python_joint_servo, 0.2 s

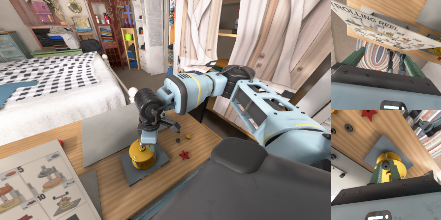R joints 121 45 -95 123 -89 86 -152, 414 -171 113, 1 1 -100, -77 64 0, 22. L joints 4 137 40 105 133 -86 40, 437 283 338, 0 0 -100, 0 -100 0, 110. Torso joints 407. Base. Head -38 39. Camera 181 -53 504, 61 -48 -63, -62 -79 0
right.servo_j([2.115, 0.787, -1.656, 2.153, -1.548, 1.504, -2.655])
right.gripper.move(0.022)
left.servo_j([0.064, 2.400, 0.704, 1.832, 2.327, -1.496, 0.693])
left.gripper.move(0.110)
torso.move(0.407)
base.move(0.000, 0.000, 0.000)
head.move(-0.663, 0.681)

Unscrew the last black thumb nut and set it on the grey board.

right.servo_j([2.114, 0.787, -1.655, 2.153, -1.549, 1.505, -2.682])
right.gripper.move(0.013)
